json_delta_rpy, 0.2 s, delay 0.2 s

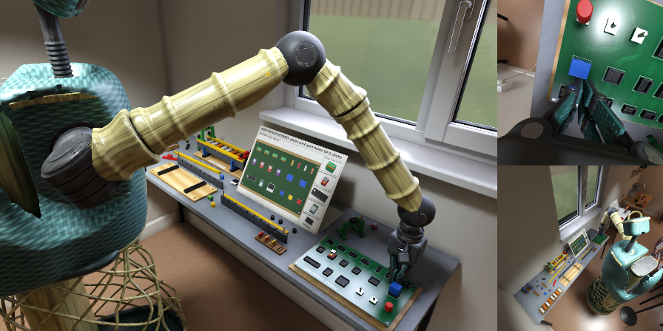R 815 -442 781, 0 0 -100, -38 92 0, 5. Base. Camera 166 -936 1515, 32 82 -47, 93 -37 -1

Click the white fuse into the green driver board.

{"arm": {"rotation": {"roll": 0.0, "pitch": -0.2, "yaw": 0.0}, "grip": 0.14}}
